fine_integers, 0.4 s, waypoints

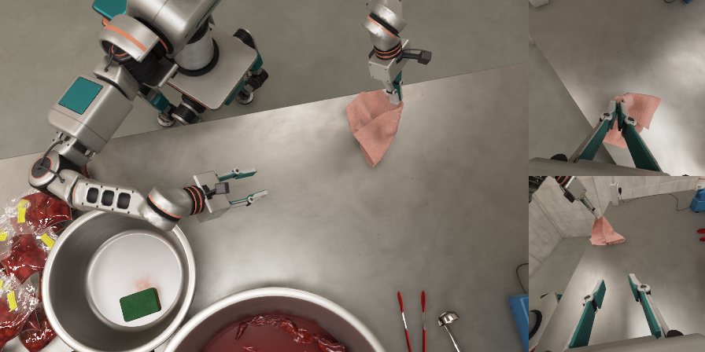R 589 -391 171, 40 68 -62, 87 -50 1, 51. L 770 38 131, 44 -3 -90, -5 -100 1, 5. Camera 748 -588 1219, -14 21 -97, 83 55 0
58941,-39112,17071,-21532,-12511,-10568,5073,77027,3785,13108,30429,-713,7087,507

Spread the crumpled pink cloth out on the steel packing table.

58874,-39124,17117,-21534,-12510,-10578,5072,71837,-1683,21499,29272,-2267,9416,658
